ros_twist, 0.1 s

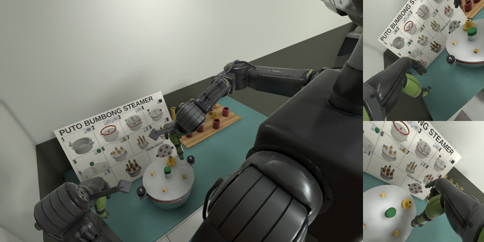R 404 87 979, 1 0 -100, 98 -21 1, 71, tips 15 -12 123, 15 105 124, 6 43 77, -10 40 66, -21 39 59. L 369 369 972, 0 0 -100, -93 36 0, 41, tips 15 -19 124, 23 -75 125, 6 -75 125, -10 -40 66, -22 -39 60. Base. Camera 11 356 1470, 61 -49 -62, -66 -75 -6

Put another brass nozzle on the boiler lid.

right_twist: {linear: {x: 0.000, y: 0.000, z: 0.000}, angular: {x: 0.00, y: 0.00, z: 0.00}}
right_gripper: {position: 0.071}
right_thumb: {thumb_x: 0.000, thumb_y: 0.000, thumb_z: 0.000}
right_index: {index_x: 0.000, index_y: 0.000, index_z: 0.000}
right_middle: {middle_x: 0.000, middle_y: 0.000, middle_z: 0.000}
right_ring: {ring_x: 0.000, ring_y: 0.000, ring_z: 0.000}
right_little: {little_x: 0.000, little_y: 0.000, little_z: 0.000}
left_twist: {linear: {x: 0.000, y: 0.000, z: 0.000}, angular: {x: 0.00, y: 0.00, z: 0.00}}
left_gripper: {position: 0.041}
left_thumb: {thumb_x: 0.000, thumb_y: 0.000, thumb_z: 0.000}
left_index: {index_x: 0.000, index_y: 0.000, index_z: 0.000}
left_middle: {middle_x: 0.000, middle_y: 0.000, middle_z: 0.000}
left_ring: {ring_x: 0.000, ring_y: 0.000, ring_z: 0.000}
left_little: {little_x: 0.000, little_y: 0.000, little_z: 0.000}
cmd_vel: {linear: {x: 0.000, y: 0.000}, angular: {z: 0.00}}
